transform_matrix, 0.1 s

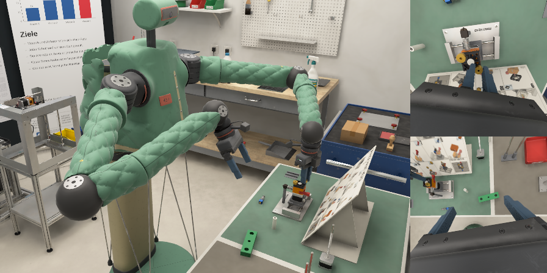R 598 -208 293, 49 9 -87, 18 -98 0, 110. L 744 96 135, 0 0 -100, 33 94 0, 17. Base. Camera 1040 -1224 900, -46 79 -41, 86 51 1
right matrix: 0.852 0.179 0.492 0.598 0.153 -0.984 0.092 -0.208 0.500 -0.003 -0.866 0.293; gripper: 0.110
left matrix: -0.945 0.328 0.000 0.744 0.328 0.945 0.002 0.096 0.000 0.002 -1.000 0.135; gripper: 0.017
base: 0.000 0.000 0.000

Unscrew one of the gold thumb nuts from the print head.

right matrix: 0.852 0.179 0.492 0.598 0.154 -0.984 0.091 -0.208 0.500 -0.002 -0.866 0.293
left matrix: -0.988 -0.155 0.000 0.744 -0.155 0.988 -0.002 0.095 0.001 -0.002 -1.000 0.134; gripper: 0.011
